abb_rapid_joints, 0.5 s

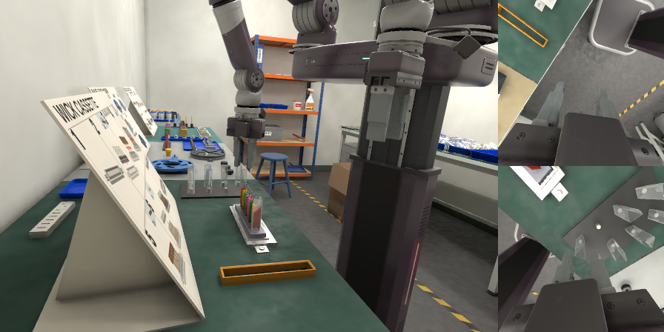R joints 1 60 23 122 0 -25 -39, 275 -194 92, 0 0 -100, 61 -79 0, 28. L joints 1 -1 60 117 -1 4 -85, 267 191 232, 0 0 -100, -100 -8 0, 50. Torso joints 889. Base. Camera 746 456 284, -58 -78 -24, -81 59 6
T_ROB_R: MoveAbsJ [1.4,60.1,23.4,122.0,0.1,-25.4,-39.2], vmax, fine, tool0;
T_ROB_R: g_MoveTo 27.7;
T_ROB_L: MoveAbsJ [0.7,-0.8,59.8,116.9,-1.0,4.0,-85.0], vmax, fine, tool0;
T_ROB_L: g_MoveTo 50.2;
Set_torso [889.4];
Set_base [0.0,0.0,0.0];

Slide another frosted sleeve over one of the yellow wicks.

T_ROB_R: MoveAbsJ [1.2,63.7,24.0,118.6,0.1,-26.2,-38.9], vmax, fine, tool0;
T_ROB_L: MoveAbsJ [0.7,-0.8,59.8,116.9,-0.9,3.9,-85.0], vmax, fine, tool0;
